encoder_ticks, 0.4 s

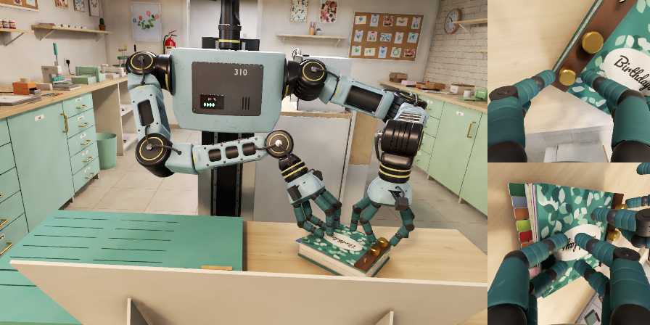R joints 44 -10 -76 87 21 -70 33, 395 248 53, 39 51 -77, 47 61 64, 6, tips 19 -8 129, 19 14 131, -19 14 131, -19 -9 128. L joints 36 73 -41 110 -104 91 -69, 419 363 59, -1 -1 -100, -17 -99 1, 28, tips 18 21 131, 19 -23 131, -19 -56 131, -19 56 131. Torso joints 684. Base. Camera 1062 40 441, -94 2 -33, 0 100 4
2553,1934,1183,3036,2283,1246,2428,6,19,-8,129,19,14,131,-19,14,131,-19,-9,128,2452,2882,1578,3302,866,3079,1264,28,18,21,131,19,-23,131,-19,-56,131,-19,56,131,684,0,0,2048

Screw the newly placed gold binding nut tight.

2551,1935,1180,3033,2281,1249,2428,12,19,-15,131,19,14,131,-19,14,131,-19,-14,130,2445,2837,1601,3304,836,3110,1935,28,18,21,131,19,-23,132,-19,-56,131,-19,56,131,683,0,0,2048
